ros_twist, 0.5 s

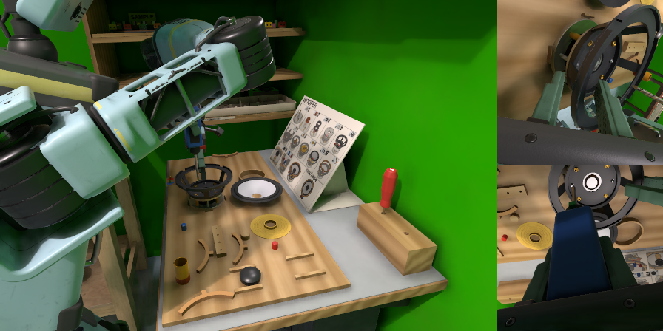R 391 59 269, 27 -8 -96, 27 96 0, 42. L 448 162 99, -26 -66 -71, -27 -66 71, 34. Base. Camera 72 -657 505, 52 75 -42, 81 -58 -3

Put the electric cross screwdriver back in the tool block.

right_twist: {linear: {x: 0.114, y: -0.187, z: 0.016}, angular: {x: 0.01, y: 0.00, z: -0.03}}
right_gripper: {position: 0.032}
left_twist: {linear: {x: 0.015, y: 0.033, z: 0.049}, angular: {x: 0.09, y: -0.03, z: 0.00}}
left_gripper: {position: 0.034}
cmd_vel: {linear: {x: 0.000, y: 0.000}, angular: {z: 0.000}}
